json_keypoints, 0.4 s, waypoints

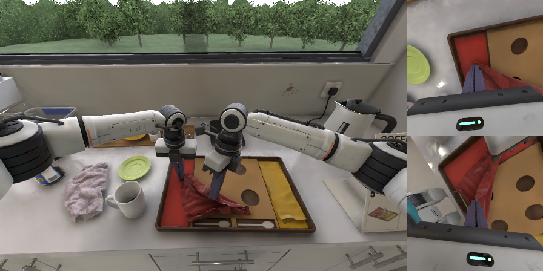R 427 -53 75, -19 17 -97, 74 -63 -25, 2. L 543 63 30, 1 -1 -100, -10 -100 1, 2. Base. Head -3 39. Camera 156 -5 533, 78 -4 -63, -5 -100 0
{"right": {"points": [450.1, -72.8, 191.0, 419.1, -45.8, 77.7, 435.3, -59.5, 72.1]}, "left": {"points": [541.6, 64.0, 150.3, 541.8, 52.3, 30.4, 544.0, 73.8, 30.3]}, "base": [0.0, 0.0, 0.000], "head": [-0.053, 0.680]}

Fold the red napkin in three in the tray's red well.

{"right": {"points": [446.6, -67.8, 173.9, 414.9, -40.9, 60.8, 430.6, -54.3, 55.3]}, "left": {"points": [541.6, 64.0, 150.3, 541.9, 53.1, 30.4, 543.9, 73.0, 30.3]}, "base": [0.1, -0.1, 0.000]}
